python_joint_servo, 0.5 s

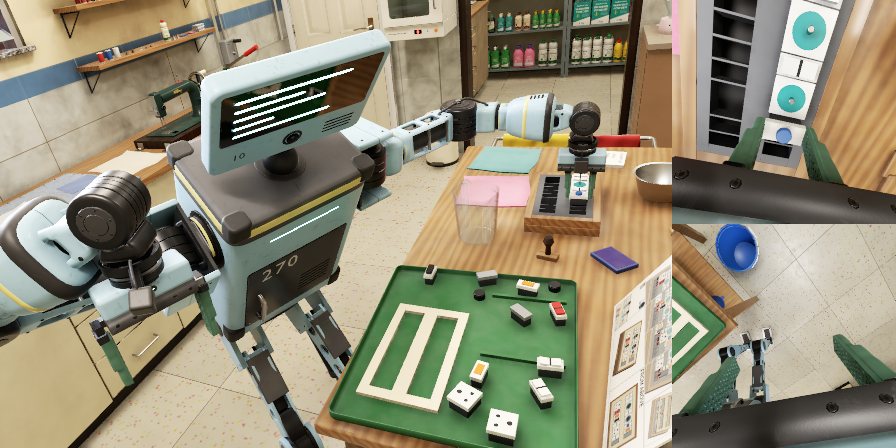R joints 164 68 -96 111 -60 115 -130, 380 -359 337, 0 0 -100, 0 -100 0, 110. L joints 109 94 -82 67 91 -88 -89, 339 752 80, -1 1 -100, 89 46 0, 44. Torso joints 366. Base. Camera 947 -443 757, -73 49 -48, 62 77 -16
right.servo_j([2.861, 1.183, -1.681, 1.946, -1.051, 2.011, -2.276])
right.gripper.move(0.110)
left.servo_j([1.907, 1.638, -1.433, 1.172, 1.591, -1.532, -1.561])
left.gripper.move(0.044)
torso.move(0.366)
base.move(0.000, 0.000, 0.000)

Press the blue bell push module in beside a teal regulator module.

right.servo_j([2.861, 1.179, -1.681, 1.945, -1.051, 2.011, -2.274])
left.servo_j([1.861, 1.629, -1.475, 1.160, 1.628, -1.450, -1.566])
left.gripper.move(0.034)
